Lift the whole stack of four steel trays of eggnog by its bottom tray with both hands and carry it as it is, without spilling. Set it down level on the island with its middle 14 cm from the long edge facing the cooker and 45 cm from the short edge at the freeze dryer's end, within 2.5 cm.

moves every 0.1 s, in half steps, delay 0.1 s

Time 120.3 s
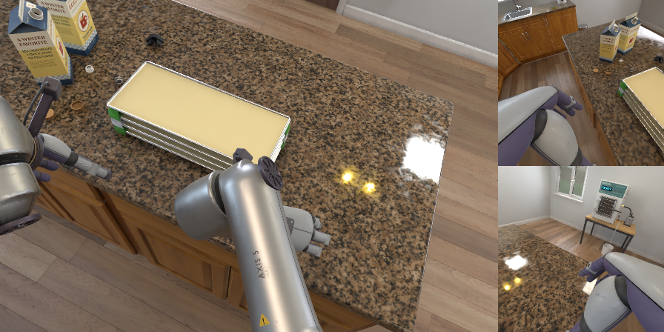C558 R529652314509593535597500475106t516488636i528615637m505616638r482616634 L437632328542588520587467462105t517512636i528385637m506384638r482384634

hold
Lt508496501i500496499m500499500
Lt540471501i501489495m500488499r500496499
Lt563438485i503473485m500473494r498484494
Lt555411463i504465476m500458482r497470485
Lt512405448i504469474m500460477r497470483
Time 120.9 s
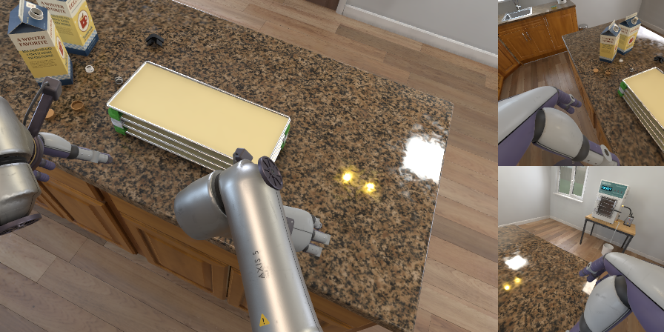C558 R529652314509593535597500475106t516488636i528615637m505616638r482616634 L437632328542588520587467462097t557486636i530372632m506372637r482378632

Lt485433460m500476484r498478484
Lt478465478m500488489r499488490
Lt485486491m500496494r499491491
Lt492495497m500497496
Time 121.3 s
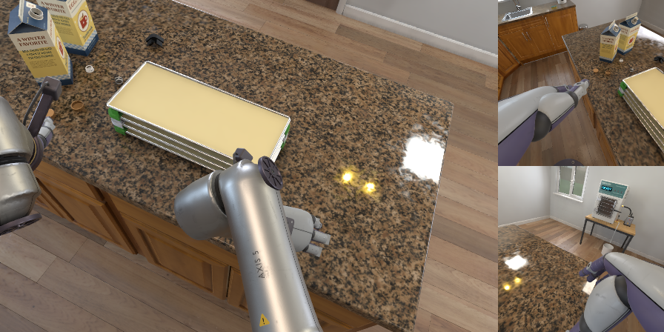C558 R529652314509593535597500475106t516488636i528615637m506616638r482616634 L437632328542588520587467462037t569391584i533342607m506333615r479347613

Rt508504501i500504499m500501500 Lt495497499i500500499r499495495
Rt541529501i502517492m500512499r500505499 Lt498499501
Rt563562485i503527485m500527494r498516494 Lr500499499
Rt555589463i504537472m500542482r497530486
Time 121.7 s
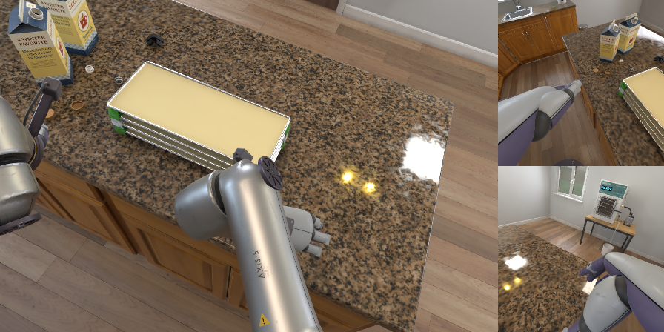C558 R529652314509593535597500475106t530495638i529620635m506619638r482617634 L437632328542588520587467462033t562386582i533341606m505330611r478339606

Rt511595448i503526478m500539477r497529483 Lt501500500
Rt481569459m500523484r497527479 Lt501500500
Rt481534478m500512489r498516485
Rt492512490i500503496m500506494r499510490 Lt498499500
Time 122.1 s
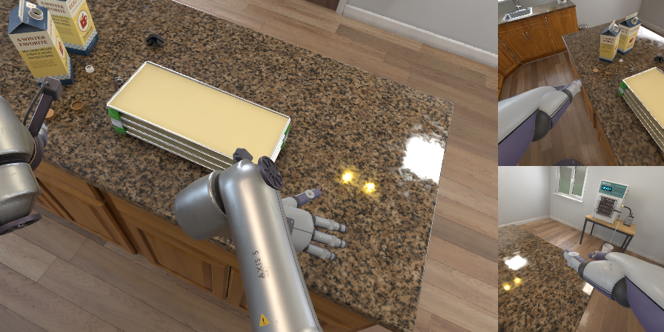C558 R530652314509593535597500474043t576601590i533656609m505665617r479651616 L437632328542588520587467462034t562386582i533341606m505330611r478340606

Rt493505498 Lt501500500
R501504503502496501500r500501499 L496504507495500497500t500500499
R502508508506490501500 L491512520488502493500t501501500
R504512514512482502500m500501499 L486522535479504489500t499500500
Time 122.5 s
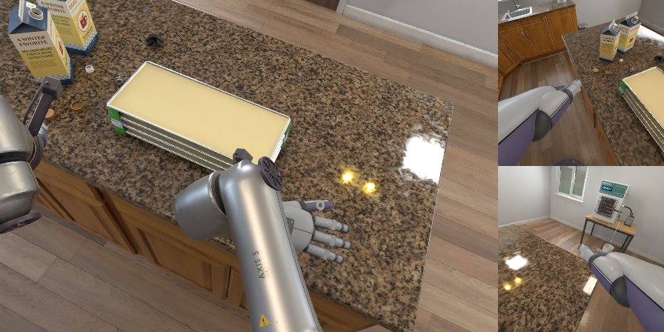C558 R530652314508593536597501476035t563614581i533659605m506670611r478661606 L436632329543588519586466463034t562386582i533341606m505330611r478340606

R503516515517478502500 L477528547473504483500
R503518515517476502500 L472532553473506479500
R501516514519476503500 L469534554476508476500
R501516514518476505500 L468534556480510474500
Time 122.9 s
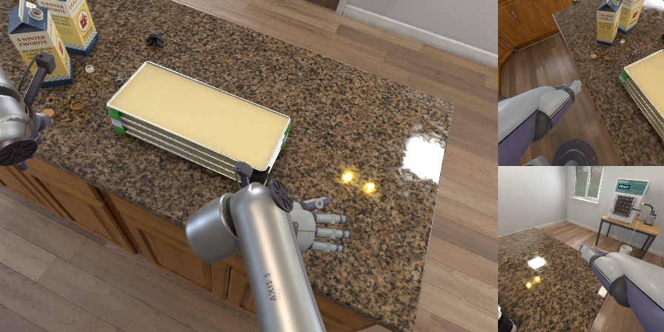C558 R530656318501589546600504491034t561614582i533659605m505671610r478660606 L432638338554584501580449468034t561386582i533341606m506330611r478340606

R500516513518476505500 L466536556482512470500
R498514512518478505500 L464538556487512468500
R496514512519480508500 L464536556492512468500
R498514512518480509500 L465536554498514470500
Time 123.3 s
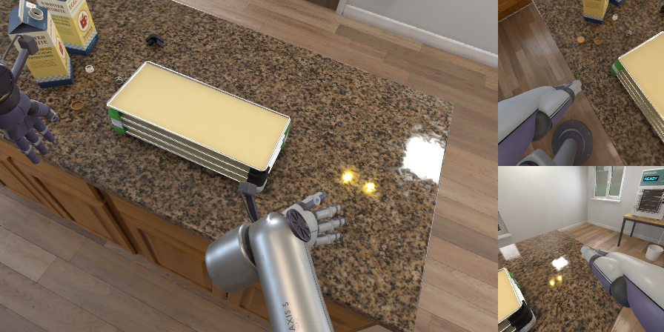C558 R529659321488582557599507510034t561614582i533659605m506671610r478660606 L426645349571569484563428470034t561386582i533341606m505330611r478340606

R498514512516480508500 L467538555501514469500
R495514513516482508500 L467538553505514469500
R494514515516482508500 L470538552510514469500
R495514513516482508500 L472534549514512469500
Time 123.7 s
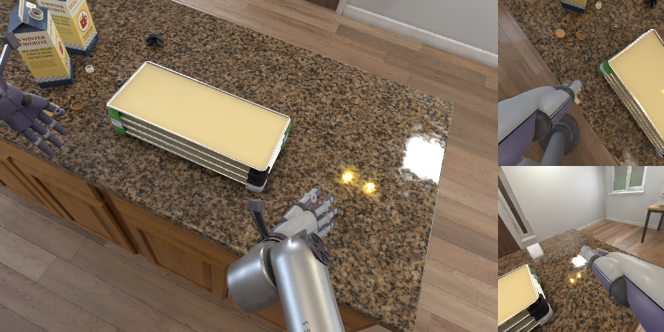C558 R528662324474573563596512526034t561614582i533659605m506671610r478660606 L419652361583550476541416465034t561386582i533341606m506330611r478340606

R494516515516482508500 L475536548516512470500
R493516517517484511500 L478536545518512471500
R494518520516484513500 L481534544519512472500
R496518520514484512500 L484532543521512473500
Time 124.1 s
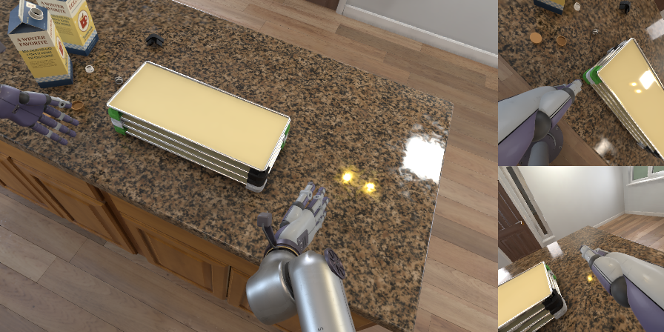C558 R525665328460562567591515540034t561614582i533659605m505671610r478660606 L414659371590533472516414452034t561386582i533341606m505330611r478340606

R495518522514484512500 L488534544525510475500
R494520524514484512500 L491534543526508477500
R495522527515484515500 L494532542526506477500
R496522529515484515500 L496532541527506476500
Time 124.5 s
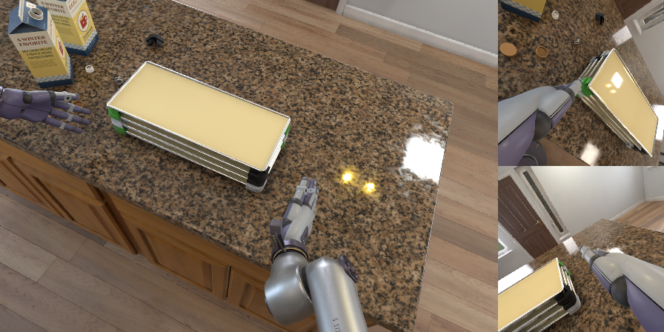C558 R523669333446551567583518553034t561614582i533659605m505671610r478660606 L411666380593521469496423436034t561386582i533341606m506330611r478340606

R498524530515484515500 L502532539528506476500
R499526536514486516500 L506534540529504479500
R500528538516486517500 L509532539531502480500
R500530543517484518500 L511534540531502480500
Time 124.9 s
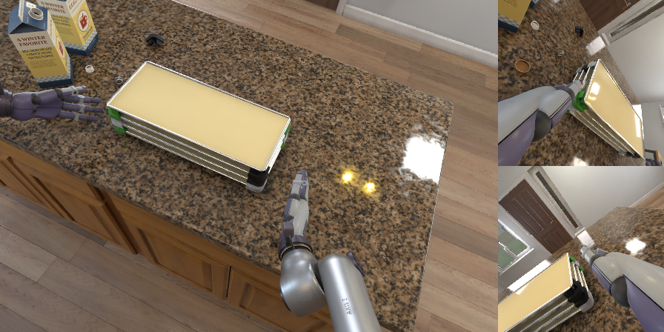C558 R522673339433537565574521564034t561614582i533659605m506671610r478660606 L411673389594512468481440422034t561386582i533341606m506330611r478340606

R501532546517484518500 L516534538531502480500
R501534546517484518500 L521532538530500482500
R502532544518486517500 L522530535529498484500
R503530542518488514500 L523528530525498486500
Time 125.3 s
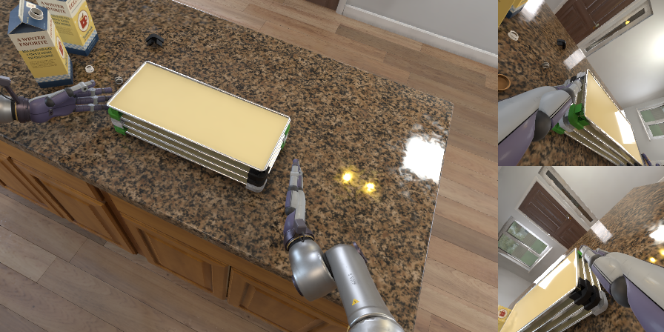C558 R521679349422519559562521575034t561614582i533659605m505671610r478660606 L415679397595506469473463411034t561386582i533341606m505330611r478340606

R504526536514492512500 L521524525520498488500
R503522529511494508500 L518520521516498491500
R500516521511496506500 L512514515513498493500
R501510514507498504500 L509508509
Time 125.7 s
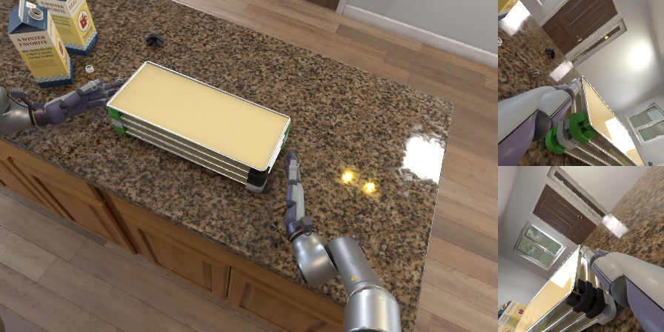C558 R521685356416505555555517582034t561614582i533659605m506671610r478660606 L419685403596503471472481406034t561386582i533341606m505330611r478340606

L505504503501498498500
hold
hold
R498502499 L500502500
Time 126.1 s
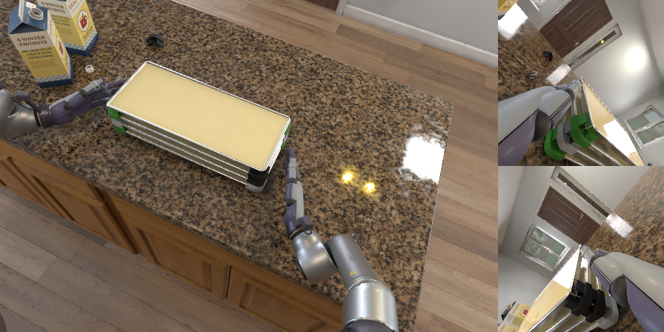C558 R522686358416502554553515583034t561614582i533659605m506671610r478660606 L420686404596502472472484405034t561386582i533341606m505330611r478340606

R493508501 L502506496
R489514503 L504512493
R486518504 L506518492
R486520501 L507522490
